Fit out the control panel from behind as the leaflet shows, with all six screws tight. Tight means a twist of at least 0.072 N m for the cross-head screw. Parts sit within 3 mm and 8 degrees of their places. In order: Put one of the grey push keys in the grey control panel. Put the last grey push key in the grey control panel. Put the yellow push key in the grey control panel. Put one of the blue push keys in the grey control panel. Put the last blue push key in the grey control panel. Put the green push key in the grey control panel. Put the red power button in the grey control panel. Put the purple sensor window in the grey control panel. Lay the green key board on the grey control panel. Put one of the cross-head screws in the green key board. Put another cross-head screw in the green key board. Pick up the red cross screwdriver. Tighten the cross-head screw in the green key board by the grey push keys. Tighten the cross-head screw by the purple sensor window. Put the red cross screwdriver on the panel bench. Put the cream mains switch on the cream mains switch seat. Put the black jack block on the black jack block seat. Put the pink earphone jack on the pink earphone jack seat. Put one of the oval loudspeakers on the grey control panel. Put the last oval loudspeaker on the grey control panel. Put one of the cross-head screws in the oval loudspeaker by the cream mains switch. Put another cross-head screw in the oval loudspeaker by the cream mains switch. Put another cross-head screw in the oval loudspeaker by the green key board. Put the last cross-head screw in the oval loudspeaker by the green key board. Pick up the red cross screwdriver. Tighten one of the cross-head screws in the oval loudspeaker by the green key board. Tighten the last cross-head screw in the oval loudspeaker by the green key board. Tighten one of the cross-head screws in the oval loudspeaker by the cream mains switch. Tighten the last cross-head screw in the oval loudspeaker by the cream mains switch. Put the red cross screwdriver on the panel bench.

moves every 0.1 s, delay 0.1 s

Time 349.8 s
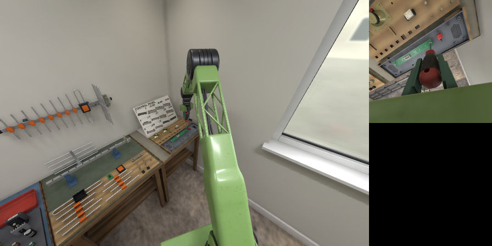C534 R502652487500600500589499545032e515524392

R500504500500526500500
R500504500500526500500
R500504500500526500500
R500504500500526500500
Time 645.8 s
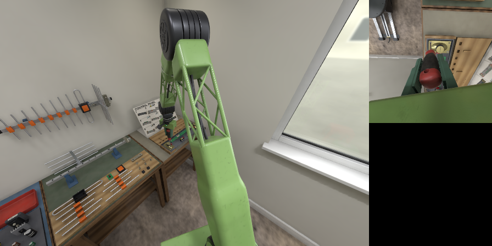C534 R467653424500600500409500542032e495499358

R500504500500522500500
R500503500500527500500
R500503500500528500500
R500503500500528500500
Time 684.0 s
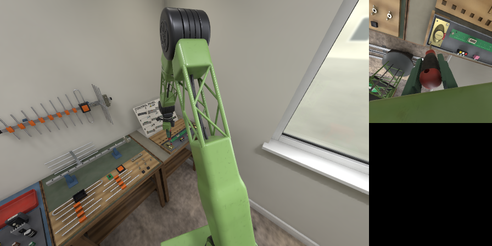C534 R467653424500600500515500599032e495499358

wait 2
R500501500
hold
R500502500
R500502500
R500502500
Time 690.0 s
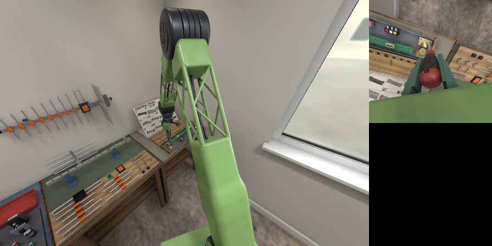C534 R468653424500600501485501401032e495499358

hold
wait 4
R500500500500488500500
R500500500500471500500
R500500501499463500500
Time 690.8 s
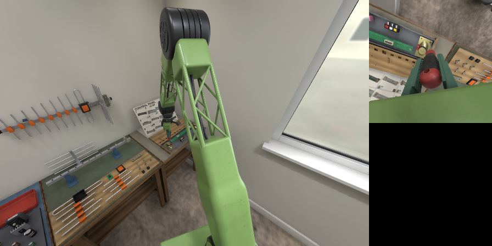C534 R468653424500600501507501400032e495499358

R500500501499461500500
R500500500500461500500
R500499500500461500500
R500500500500461500500
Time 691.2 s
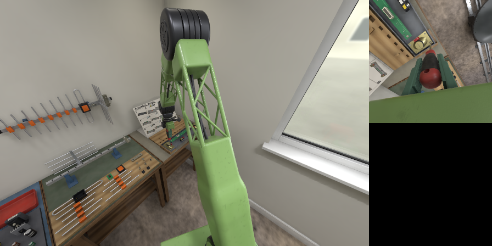C534 R468653424500600500556500417032e495499358

R500500500500461500500
R500500500500460500500
R500500500500460500500
R500500500500461500500
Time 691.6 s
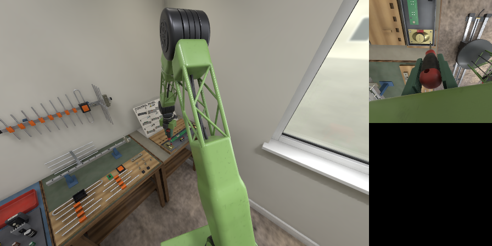C534 R468653424500600500596500472032e495499358

R500499500500461500500
R500500500500461500500
R500500500500461500500
R500499500500460500500
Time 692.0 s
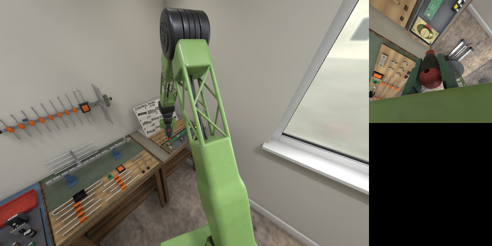C534 R467653424500600500595500532032e495499358

R500499500500460500500
R501500500500461500500
R501500500500461500500
R500500500500461500500
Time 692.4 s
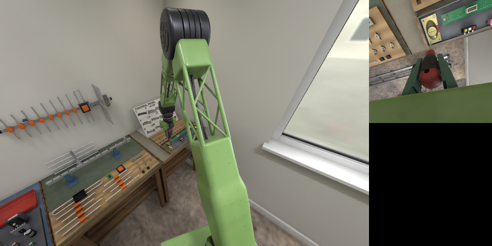C534 R468653424500600500559500581032e495499358

R500500500500461500500
R500500500500461500500
R500500500500472500500
hold
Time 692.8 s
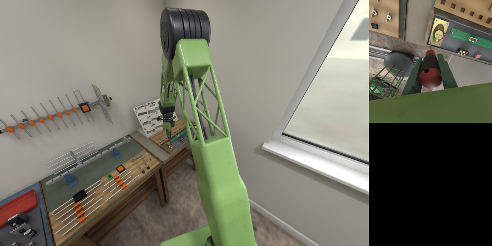C534 R468653424500600500510500600032e495499358

hold
R500499500500500500500
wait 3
R500501500
hold
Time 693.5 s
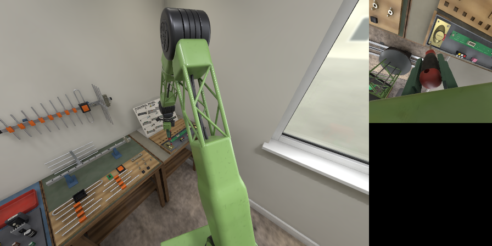C534 R468653424500600500508500600032e495499358

R500502500
R500502500
R500502500
R500502500
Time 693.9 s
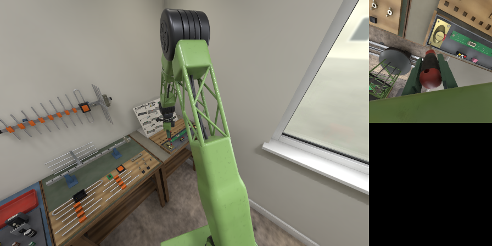C534 R468654424500600500508500600032e495499359

R500502500
R500502500
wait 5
R500503500
hold
hold
R500503500500508500500
R500504500500519500500
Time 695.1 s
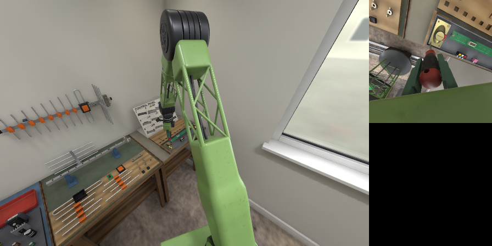C534 R467654424500600500508500600032e495499359

R500503500500524500500
R500503500500525500500
R500503500500526500500
R500503500500527500500
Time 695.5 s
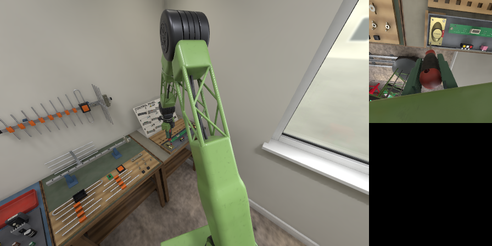C534 R468654424500600500545500590032e495499359

R500503500500526500500
R500503500500526500500
R500503500500526500500
R500503500500526500500
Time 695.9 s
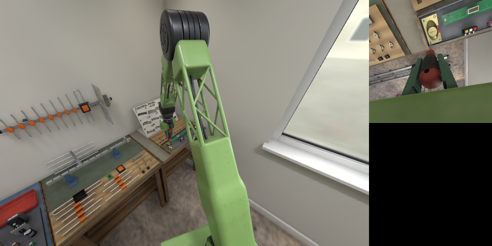C534 R468654424500600500576500565032e495499359

R500503500500527500500
R500504500500527500500
R500503500500526500500
R500503500500526500500
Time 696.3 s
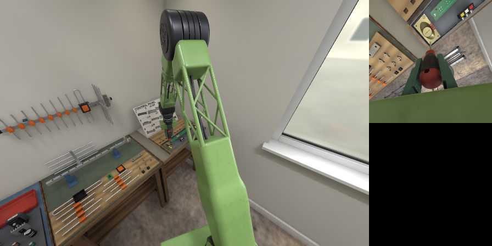C534 R468654424500600500596500529032e495499359

R500503500500526500500
R500504500500526500500
R500503500500526500500
R500503500500526500500
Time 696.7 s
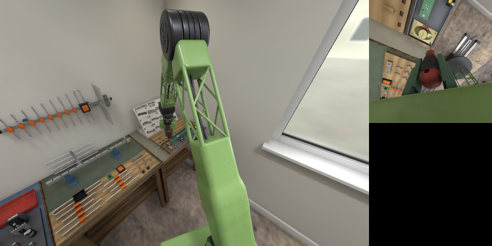C534 R468654424500600500600500495032e495499359

R500503500500526500500
R500504500500526500500
R500504500500527500500
R500503500500527500500
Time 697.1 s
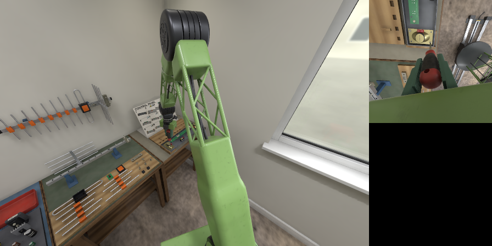C534 R468654424500600501588501452032e495499359

R500503500500526500500
R500503500500526500500
R500504501499526500500
R500503501499526500500
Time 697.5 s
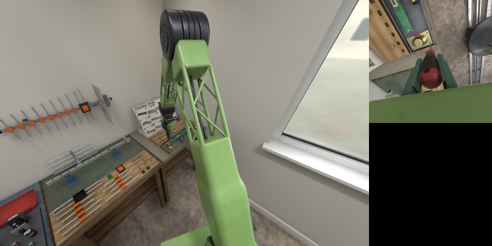C534 R468654424500600501566501425032e495499359

R500503500500526500500
R500503499501526500500
R500503500500526500500
R500504500500526500500
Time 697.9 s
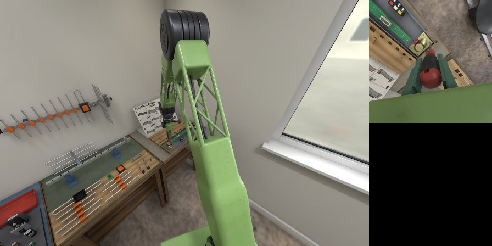C534 R468654424500600501531501405032e495499359

R500504500500527500500
R500503500500526500500
R500500500500517500500
R500499500500504500500
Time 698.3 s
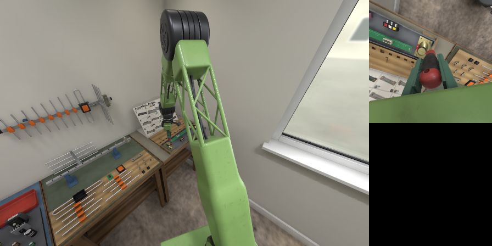C534 R468654424500600500489500401032e495499359

R500499500500497500500
R500499500500496500500
R500498500500497500500
R500498500
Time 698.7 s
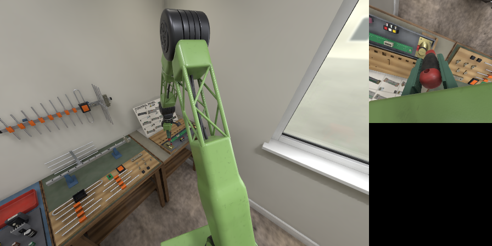C534 R468654424500600500492500400032e495499358

R500498500
R500498500
R500498500
hold
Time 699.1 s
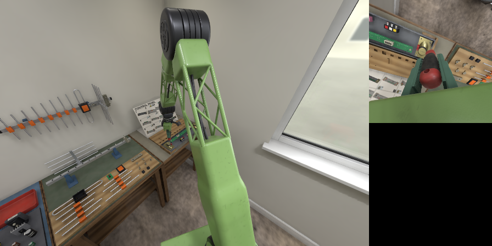C534 R468653424500600500492500400032e495499358

hold
hold
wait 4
R500500500500488500500
R500500500500471500500
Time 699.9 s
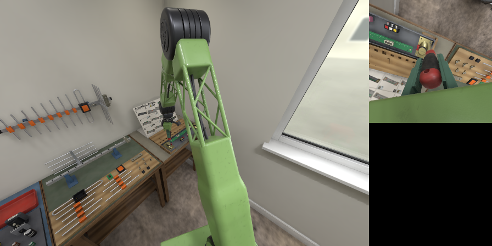C534 R468653424500600500500500400032e495499358

R499500500500463499500
R499499500500461499500
R500500500500461500500
R501500500500461500500
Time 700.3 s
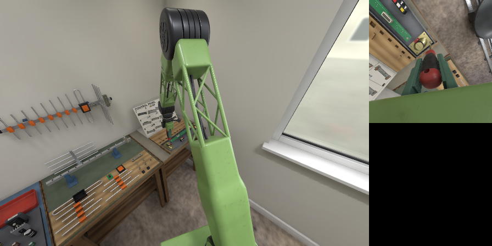C534 R468653424500600500549500413032e495499358

R500500500500461500500
R500499500500460500500
R501499500500460500500
R500500500500461500500
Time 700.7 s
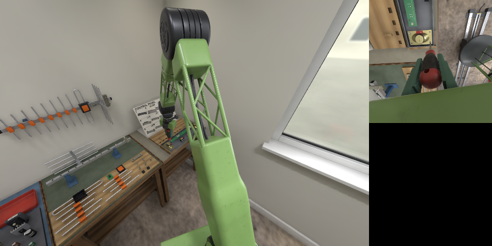C534 R468653424500600501593500464032e495499358

R500500500500461500500
R500500500500461500500
R500500500500461500500
R499500500500461499500
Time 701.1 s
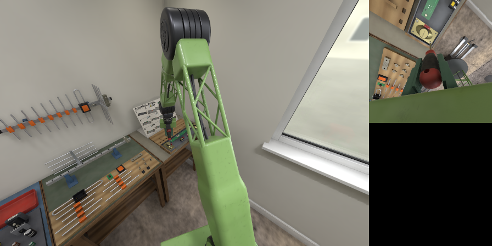C534 R468653424500600500599500516032e495499358

R499500500500460499500
R500500499500460500500
R501500500500461500500
R501499500500461500500
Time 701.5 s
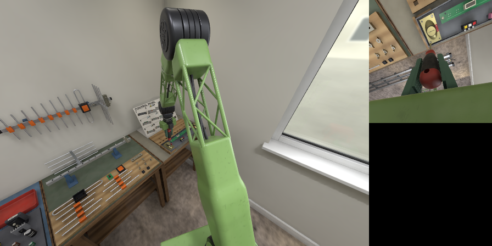C534 R468653424500600500571500570032e495499358

R500500500500461500500
R500500500500461500500
R500500500500461500500
R500500500500472500500
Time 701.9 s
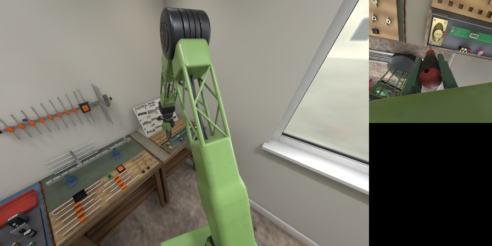C534 R468653424500600500511500599032e495499358

hold
hold
R500499500500500500500
hold
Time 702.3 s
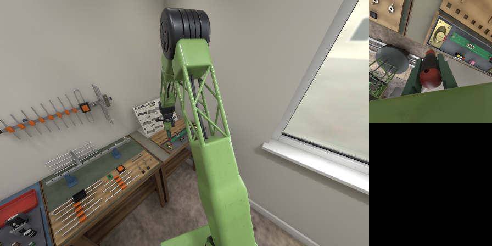C534 R468653424500600500501500600032e495499358

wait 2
R500501500
hold
R500502500
R500502500
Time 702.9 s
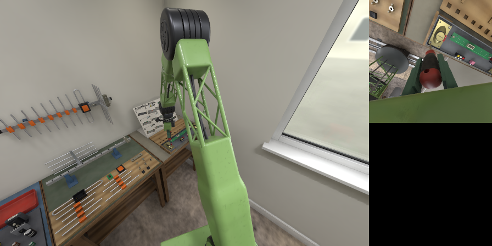C534 R468653424500600500501500600032e495499358

R500502500
R500502500
R500502500
hold
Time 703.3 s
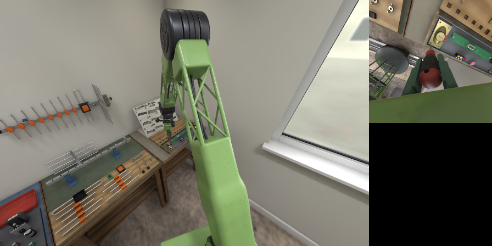C534 R468654424500600500501500600032e495499359

R500502500
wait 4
R501503500
hold
R500503500
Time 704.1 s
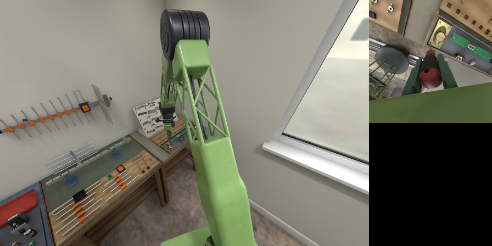C534 R468654424499600500501500600032e495499359

R499503500500508499500
R499503500500518499500
R500503500500524500500
R500503500500526500500
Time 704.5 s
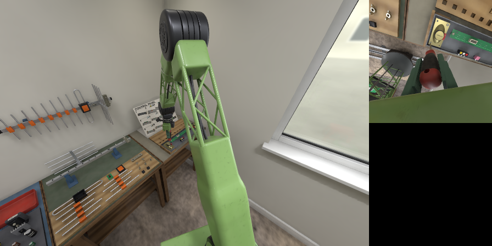C534 R467654424500600500524500597032e495499359

R500503500500526500500
R500503500500526500500
R500503500500527500500
R500503501499527500500
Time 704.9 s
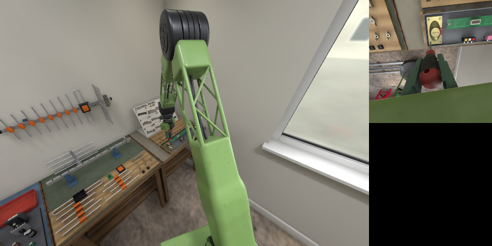C534 R467654424500600500560500580032e494499359

R500504500500526500500
R500503500500526500500
R500503500500526500500
R500503500500526500500
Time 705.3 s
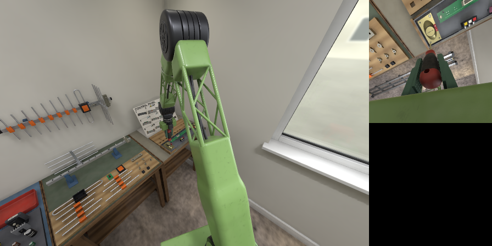C534 R467654424500600500587500550032e495499359

R500504500500526500500
R500503500500526500500
R500503500500526500500
R500503500500527500500
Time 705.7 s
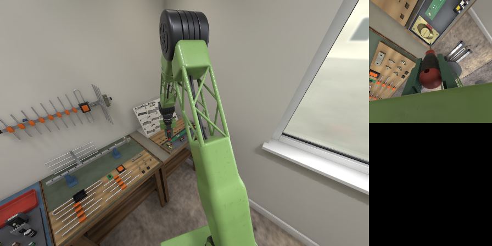C534 R467654424500600501599500512032e494499359

R500504500500527500500
R500504500500526500500
R500503500500526500500
R500503500500526500500
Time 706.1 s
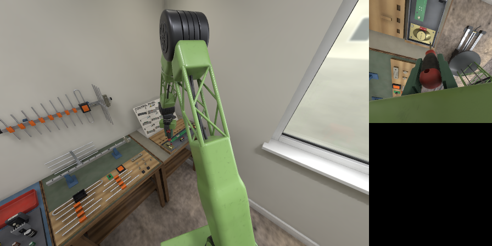C534 R468654424500600500596500472032e495499359

R500503500500526500500
R500503500500526500500
R500504500500526500500
R500503500500526500500
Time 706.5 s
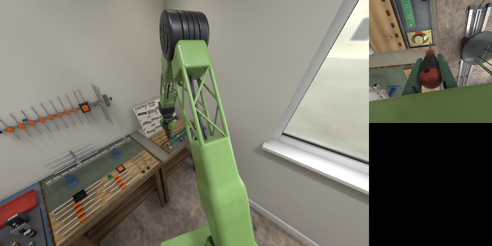C534 R468654424500600501578500437032e494499359

R500503500500527500500
R500504500500527500500
R500504500500526500500
R500503500500526500500
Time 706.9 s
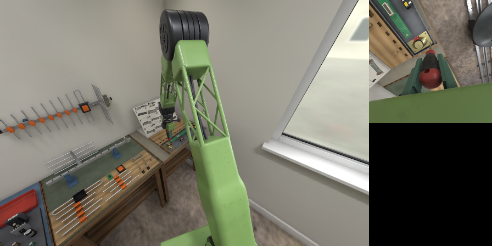C534 R468654424500600500547500412032e495499359

R500503500500521500500
R500503500500514500500
R500500500500499500500
hold
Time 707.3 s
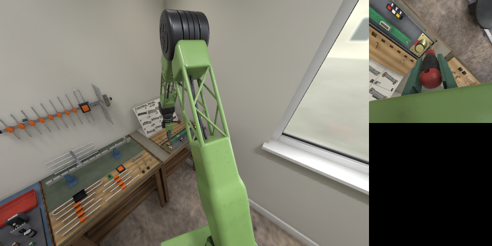C534 R468654424500600501531501405032e495499359

hold
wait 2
R500498500
R500496500
R500495500
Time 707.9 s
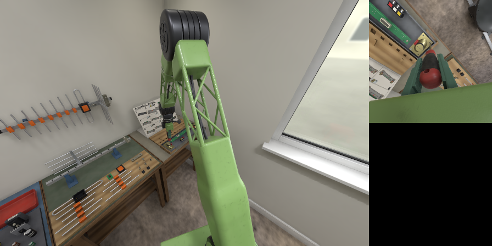C534 R468654424500600501533501406032e495499358

R500494501
R504487504
R509481510
R518486521
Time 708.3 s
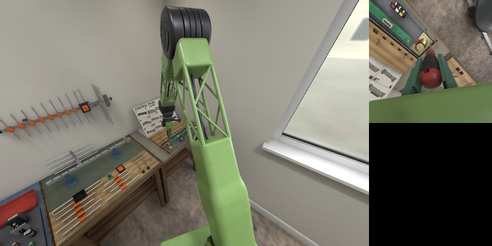C534 R468650425500600501533500406032e496498357

R526495531
R530500536
R531499536
R531500536
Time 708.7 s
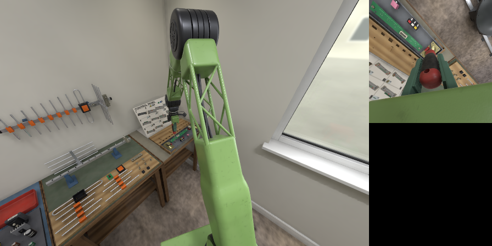C534 R480647439500600500533500406032e505500364

R530500536
R530499535
R531499535
R531499536
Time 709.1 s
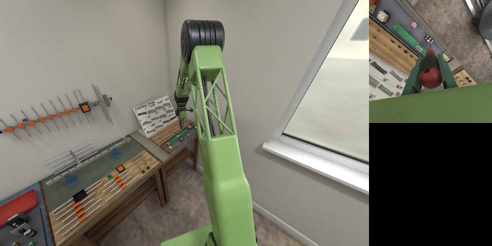C534 R494646455500600500533500406032e513505372

R531500537
R530501536
R530500536
R530500536
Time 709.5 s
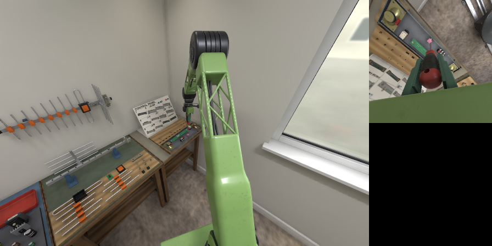C534 R508646471500600500533500406032e520512382

R531500536
R531499536
R529500535
R523507528
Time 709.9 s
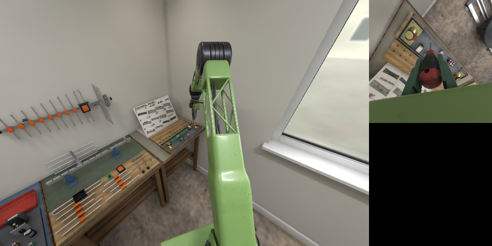C534 R522646487500600500533500406032e528521391

R516514519
R509512510
R504508503
hold
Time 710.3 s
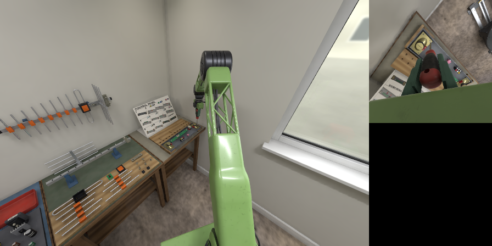C534 R528650494500600500533500406032e530526395

R500501500
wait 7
R500499500
hold
R500499500
hold
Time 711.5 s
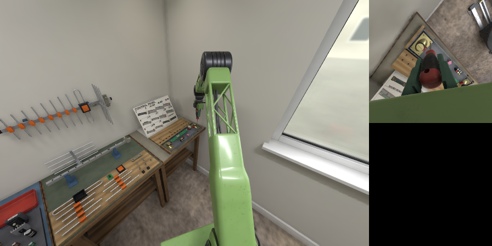C534 R528651494500600501533501406032e530526396

R500499500
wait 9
R500501500
hold
R500502500
hold
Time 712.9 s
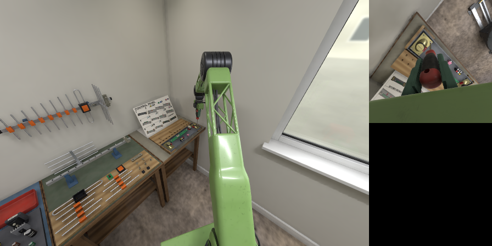C534 R528651494500600501533501406032e530526396

R500501500
R500501500
R500502500
R500502500
